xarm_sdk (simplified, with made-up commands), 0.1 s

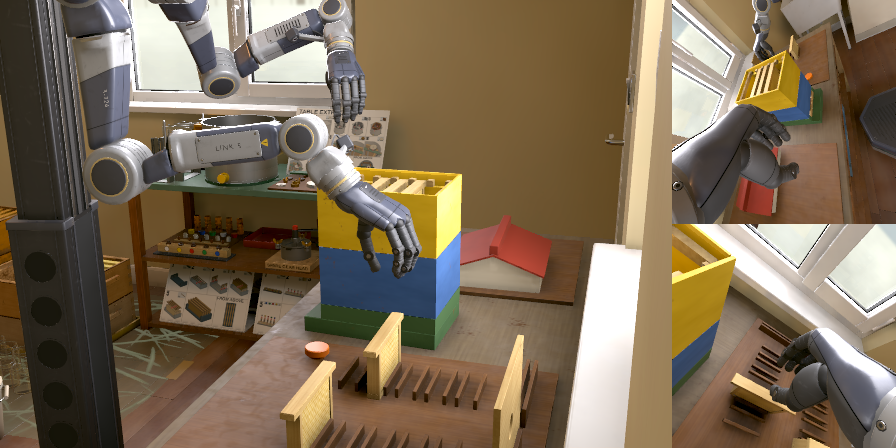R 524 -231 199, 6 5 -100, 97 -25 5, 28, tips 15 26 125, 21 69 125, 4 69 126, -13 69 122, -28 71 109. L 401 314 349, 0 -1 -100, -23 97 -1, 33, tips 15 -23 125, 21 -71 125, 4 -71 125, -12 -71 121, -27 -73 109. Base. Camera 557 -1384 605, -9 95 -28, 100 9 -2
right.set_servo_cartesian([523.9, -231.0, 198.6, 177.4, -3.7, 75.8])
right.set_gripper_position(249)
right.move_thumb(14.7, 25.6, 124.6)
right.move_index(21.0, 68.8, 125.2)
right.move_middle(4.2, 68.7, 125.8)
right.move_ring(-12.5, 69.1, 121.7)
right.move_little(-27.8, 70.8, 109.3)
left.set_servo_cartesian([401.2, 314.4, 348.7, -179.6, 0.2, -166.8])
left.set_gripper_position(291)
left.move_thumb(14.9, -23.1, 124.7)
left.move_index(21.0, -70.7, 125.4)
left.move_middle(3.9, -71.2, 125.5)
left.move_ring(-12.2, -71.4, 121.4)
left.move_little(-27.3, -72.9, 109.4)
base.move(0.0, 0.0, 0.0)

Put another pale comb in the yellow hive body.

right.set_servo_cartesian([523.3, -244.7, 164.0, 177.1, -3.7, 75.7])
right.set_gripper_position(248)
right.move_thumb(14.8, 25.4, 124.6)
right.move_little(-27.0, 71.5, 109.3)
left.set_servo_cartesian([401.1, 314.4, 348.7, -179.6, 0.1, -166.8])
left.set_gripper_position(288)
left.move_thumb(15.0, -23.1, 124.8)
left.move_index(20.9, -70.8, 124.7)
left.move_middle(3.9, -71.3, 125.5)
left.move_ring(-12.2, -71.5, 121.4)
left.move_little(-27.4, -73.0, 109.4)
base.move(-0.1, 0.1, 0.0)
